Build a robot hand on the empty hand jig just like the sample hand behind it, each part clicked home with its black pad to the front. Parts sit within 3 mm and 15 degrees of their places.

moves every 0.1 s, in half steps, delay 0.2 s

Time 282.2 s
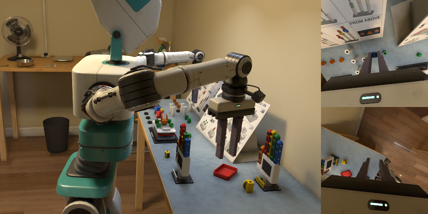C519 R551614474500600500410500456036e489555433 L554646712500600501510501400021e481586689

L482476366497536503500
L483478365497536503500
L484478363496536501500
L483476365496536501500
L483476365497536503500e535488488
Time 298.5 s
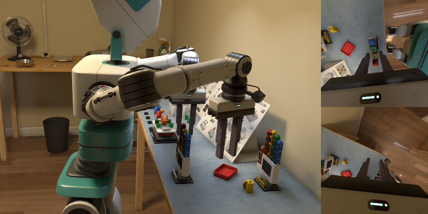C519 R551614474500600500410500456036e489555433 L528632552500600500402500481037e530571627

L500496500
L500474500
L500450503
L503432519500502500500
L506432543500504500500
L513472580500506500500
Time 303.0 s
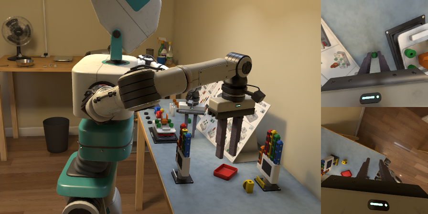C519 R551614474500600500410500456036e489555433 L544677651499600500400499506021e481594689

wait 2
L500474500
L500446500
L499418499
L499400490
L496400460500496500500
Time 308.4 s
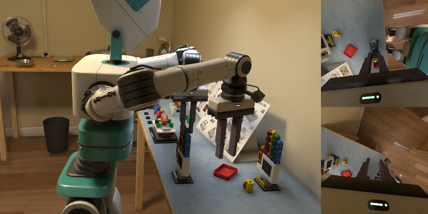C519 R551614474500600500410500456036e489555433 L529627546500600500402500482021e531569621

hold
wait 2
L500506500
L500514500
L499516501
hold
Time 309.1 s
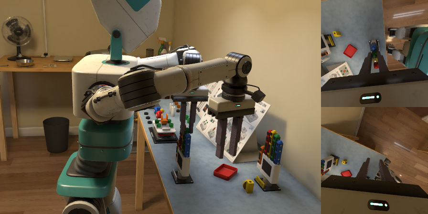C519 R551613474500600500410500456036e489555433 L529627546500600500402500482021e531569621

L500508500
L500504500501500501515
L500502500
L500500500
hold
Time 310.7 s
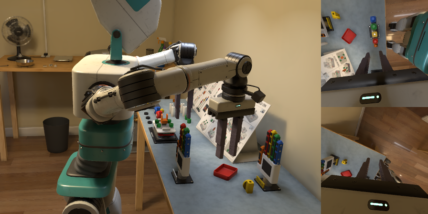C519 R551614474500600500410500456036e489555433 L526623578501600499403500477036e522571652

L483528628503494500500
L486528628503494500500
L486530628501496501500
L485530629501496501500
L486528628501494501500
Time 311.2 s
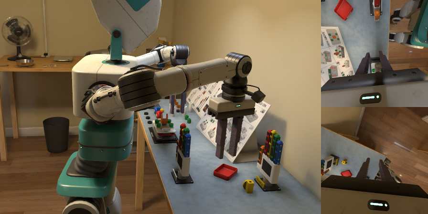C519 R551614474500600500410500456036e489555433 L522631612501600499404500472036e496580682

L486528628503494500500
L486530628503494500500
L486530628
L486528628503496500500
L486528628503494500500e414506500
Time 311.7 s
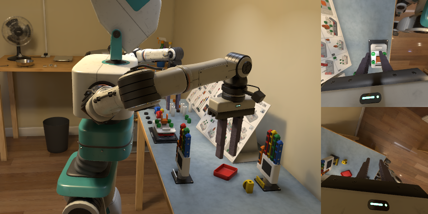C519 R551614474500600500410500456036e489555433 L519639647500600499405500468036e460586693

L488528630503494500500e429506496
L489528628501494501500e441502494
L488528627501494499500e455500495
L486530628503494500500e468502494
L488530630503494500500e482502498
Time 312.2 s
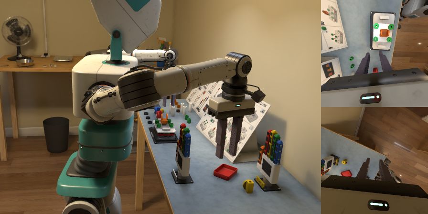C519 R551614474500600500410500456036e489555433 L515646682500600499407500463036e441587692

L488530630
L488528630501496499500
L489528628501494499500
L489528625503494500500
L491526616
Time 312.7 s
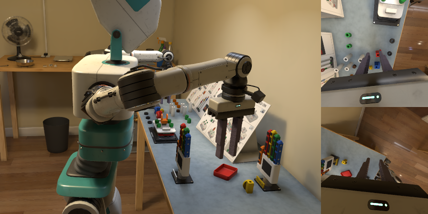C519 R551614474500600500410500456036e489555433 L511654717500600499409499458036e441586692

L493522597
L495516572
L497512548
L502506523
L503502506
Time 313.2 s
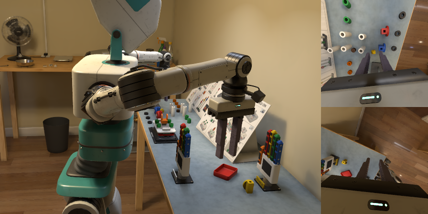C519 R551614474500600500410500456036e489555433 L509659740500600499410500457036e451587694

L501500501
hold
hold
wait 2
L501508501500500500491
L503518500
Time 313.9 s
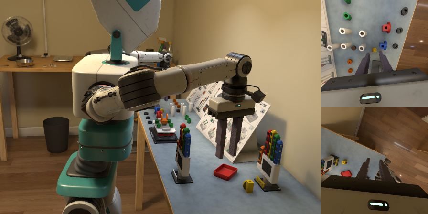C519 R551614474500600500410500456036e489555433 L509659741500600500410500457036e451587694

L503536500
L501550501
L500556500
L500552500
L500542500501500499500
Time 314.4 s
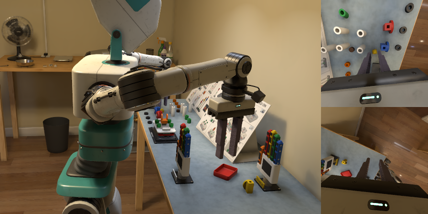C519 R551614474500600500410500456036e489555433 L510670741500600500410500457027e454587694

L500528500
L500514500
hold
hold
L500500500500500500473
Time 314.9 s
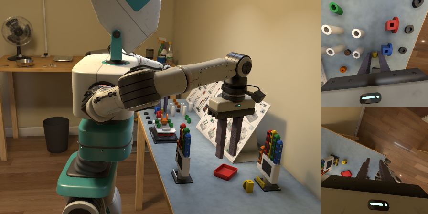C519 R551614474500600500410500456036e489555433 L510677741500600500410500457027e455588694

hold
hold
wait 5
L500474500
L500446500
L500420497
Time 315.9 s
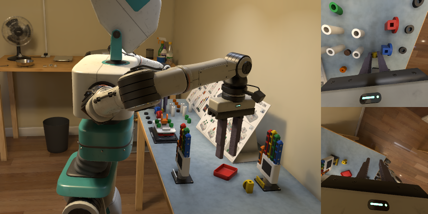C519 R551614474500600500410500456036e489555433 L509676741500600500410500457021e454588694

L502406490500504500500e479498500
L505410458499524501500e469502498
L508426423499544501500e458500498
L511448396499558501500e455498495
L512468379499566501500e463502495
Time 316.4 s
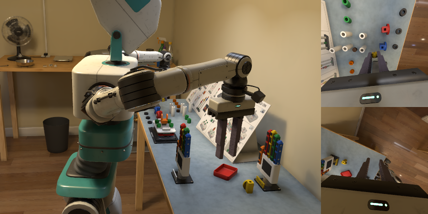C519 R551614474500600500410500456036e489555433 L510654735501600501405501468021e446587693

L512476373499572501500
L514476372496572501500
L514478372496572501500
L514478372496572501500
L512478370497572503500
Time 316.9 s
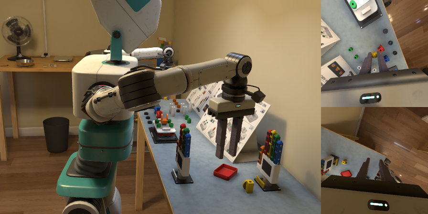C519 R551614474500600500410500456036e489555433 L513645703501600501405500530021e439586692

L512478370497572503500
L514478372497572500500
L514478372497572500500
L512478370497572503500
L512476370497572503500
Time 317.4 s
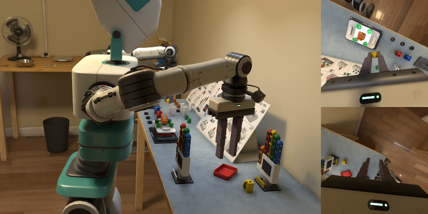C519 R551614474500600500410500456036e489555433 L517638669501600501444500583021e449586693

L512476370499572501500e604492493
L512478370497570500500e616484482
L514478372497570503500e623478472
L514478372497572503500e628474457
L514476372499572501500
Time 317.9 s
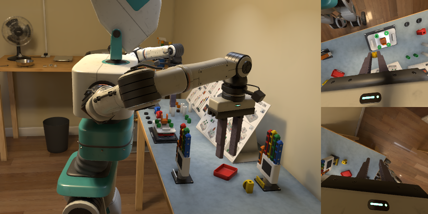C519 R551614474500600500410500456036e489555433 L520632634501600501508499600021e478583690

L511476372497572500500
L511476372497570500500
L512476373499570501500e607472401
L514476372499570501500e595472390
L514478372497570500500e580478385
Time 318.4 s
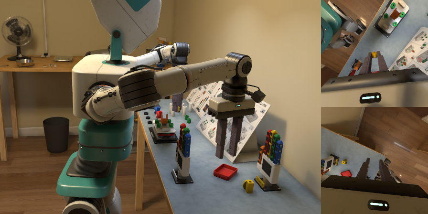C519 R551614474500600500410500456036e489555433 L523625600500600501568500573021e512575668

L512478373497566500500
L512478376497558500500
L512484387497538500500
L511492404499518499500
L509498430
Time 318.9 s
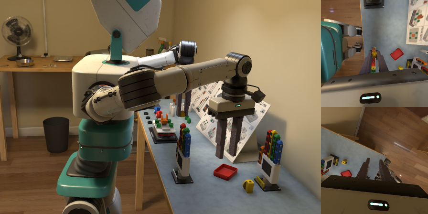C519 R551614474500600500410500456036e489555433 L526619566499600501597501522021e529570635

L507500454
L504500478
hold
L500500500497500500500
L500500500
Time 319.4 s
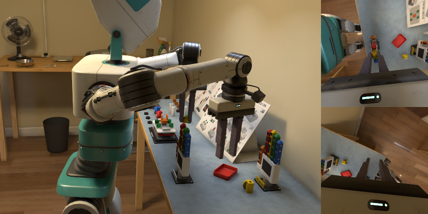C519 R551614474500600500410500456036e489555433 L528618552500600501598500518021e530569625

hold
hold
hold
L500516500
L500532500501498499500
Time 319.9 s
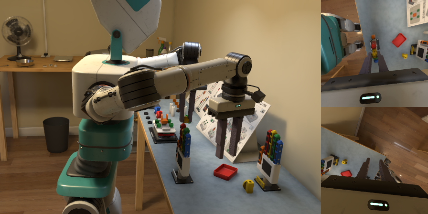C519 R551614474500600500410500456036e489555433 L528618552500600500598500518021e530570625

L500532500
L500522500e500502503
L500516500e500502503
L500516500
L500514500
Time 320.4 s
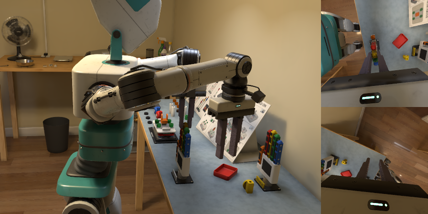C519 R551614474500600500410500456036e489555433 L528625552500600500598500519021e531572626

hold
hold
L500514500
L500518500
L500518500
L500516500
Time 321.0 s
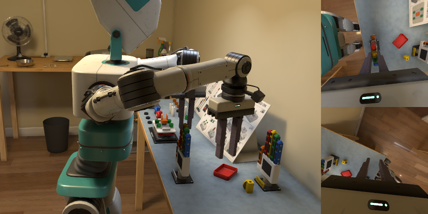C519 R551614474500600500410500456036e489555433 L528626552501600500598499519021e531573626

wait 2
L499508501
L499500501
L500498500
L500496500
hold
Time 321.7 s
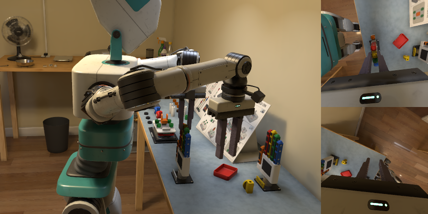C519 R551614474500600500410500456036e489555433 L528626552500600500598500519021e531573626

hold
L500506500
L500514500
L500516500
hold
L500510500
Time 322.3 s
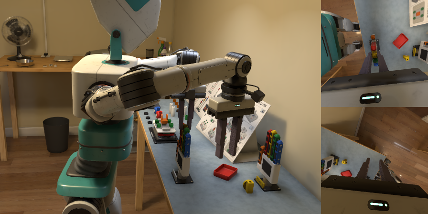C519 R551613474500600500410500456036e489555433 L528626552501600500598499519021e531573626

L500504500501500501515
L500502500
hold
hold
hold
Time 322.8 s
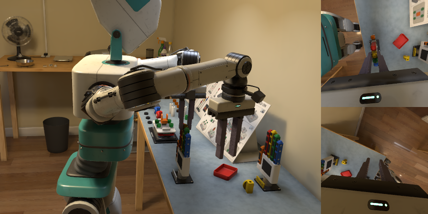C519 R551614474500600500410500456036e489555433 L528626552500600500598500519027e531573625

hold
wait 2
L500476500
L503452506500498500500
L511440527500488500500
L521446554500474500500
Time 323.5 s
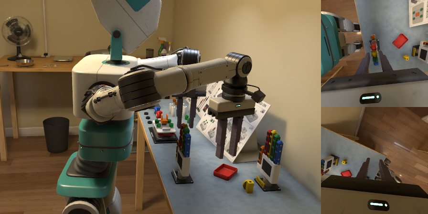C519 R551614474500600500410500456036e489555433 L528621552500600500598500519036e531570625

L531474582500460500500e476478578
L540502604500450500500e465482602
L544514614500444500500e459496604
L544516611501444501500e460510593
L539514600501454501500
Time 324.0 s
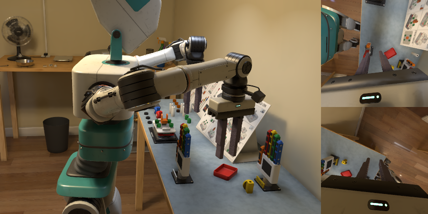C519 R551614474500600500410500456036e489555433 L537616575500600500583500555036e523566647

L532512584501464501500
L524510562501476499500
L515506540501488499500
L509502519
hold
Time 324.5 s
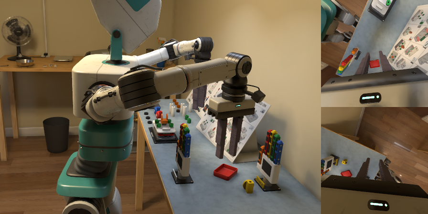C519 R551614474500600500410500456036e489555433 L545619596500600500563500577036e515570662

L500500500
hold
L500500500500498500500
hold
L500500500500500500500
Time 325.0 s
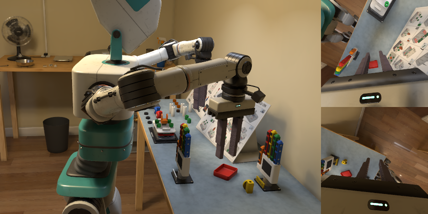C519 R551614474500600500410500456036e489555433 L545619596500600500563500578036e515570662

hold
hold
hold
hold
hold
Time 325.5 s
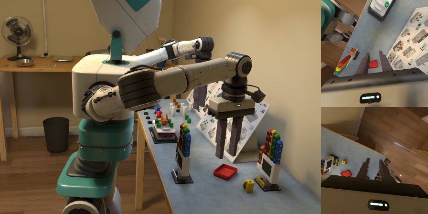C519 R551614474500600500410500456036e489555433 L545619596500600500563500578036e515570662

hold
hold
hold
hold
hold
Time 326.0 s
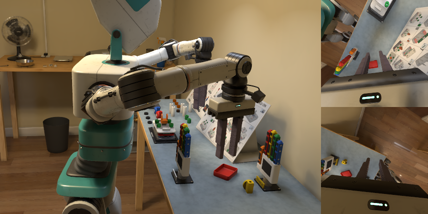C519 R551614474500600500410500456036e489555433 L545619596500600500563500578036e515570662

done
